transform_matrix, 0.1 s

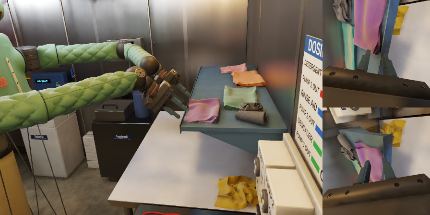R 1002 -50 1286, 72 18 -66, -65 -16 -75, 30. L 983 127 1285, 74 -6 -67, -66 6 -74, 30. Base. Camera 1212 -952 1646, -28 90 -34, 96 27 -8
right matrix: 0.241 -0.646 0.724 1.002 -0.970 -0.155 0.185 -0.050 -0.007 -0.747 -0.664 1.286; gripper: 0.030
left matrix: -0.089 -0.665 0.742 0.983 -0.996 0.063 -0.063 0.127 -0.005 -0.745 -0.668 1.285; gripper: 0.030
base: 0.000 0.000 0.000

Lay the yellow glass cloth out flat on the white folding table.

right matrix: 0.242 -0.647 0.723 0.992 -0.970 -0.157 0.184 -0.054 -0.005 -0.746 -0.666 1.288; gripper: 0.033
left matrix: -0.089 -0.667 0.740 0.972 -0.996 0.063 -0.063 0.128 -0.005 -0.742 -0.670 1.288; gripper: 0.033
